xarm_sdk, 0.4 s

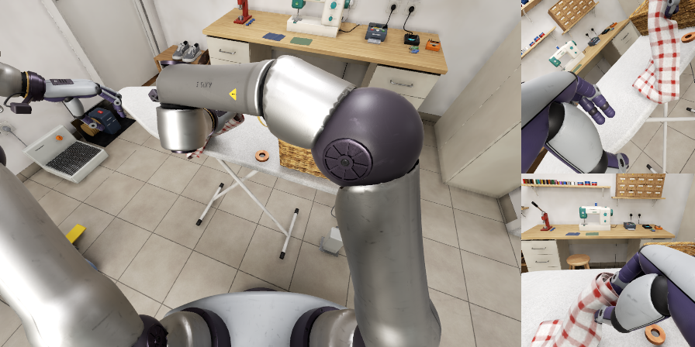R 533 132 1056, 53 32 -79, 71 -68 20, 1, tips 17 41 138, 23 58 139, 6 57 140, -12 53 134. L 556 440 1036, 14 -15 -98, -68 71 -20, 52, tips 17 -17 137, 26 -86 138, 6 -86 138, -15 -86 134. Camera 45 0 1436, 61 0 -79, -1 -100 0
right.set_servo_cartesian([533.1, 132.4, 1056.4, 165.7, -35.8, 54.8])
right.set_gripper_position(5)
right.move_thumb(16.8, 40.6, 138.1)
right.move_index(23.0, 58.4, 138.8)
right.move_middle(5.5, 57.0, 140.3)
right.move_ring(-11.9, 52.7, 133.6)
left.set_servo_cartesian([556.0, 439.5, 1036.0, -168.3, -0.2, -136.2])
left.set_gripper_position(422)
left.move_thumb(16.7, -16.8, 136.9)
left.move_index(25.6, -85.8, 137.9)
left.move_middle(5.5, -85.7, 137.8)
left.move_ring(-15.0, -86.5, 134.0)

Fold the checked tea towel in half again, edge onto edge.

right.set_servo_cartesian([553.3, 137.6, 1109.0, 156.6, -25.1, 65.5])
right.set_gripper_position(0)
right.move_thumb(22.5, 86.7, 113.4)
right.move_index(21.0, 32.1, 125.7)
right.move_middle(5.5, 39.2, 130.0)
right.move_ring(-12.4, 53.0, 133.6)
left.set_servo_cartesian([553.9, 442.7, 1035.9, -168.0, -0.2, -136.8])
left.set_gripper_position(424)
left.move_thumb(16.9, -16.1, 137.1)
left.move_index(25.8, -86.2, 138.0)
left.move_ring(-15.4, -86.6, 133.8)
